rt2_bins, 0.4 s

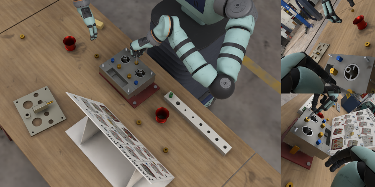R 476 -173 966, -1 1 -100, 36 93 0, 54, tips 13 6 105, 18 73 105, 3 72 105. L 414 34 958, 6 -4 -100, -86 50 -7, 0, tips 14 -30 104, 14 -44 106, 6 -38 52. Base. Camera 1048 630 2143, -38 -33 -86, -73 68 6

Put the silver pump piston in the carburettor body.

0 128 128 128 128 128 128 83 128 128 128 128 128 128 128 128 128 129 128 122 128 128 128 255 128 130 129 128 126 129 128 128 130 128 128 128
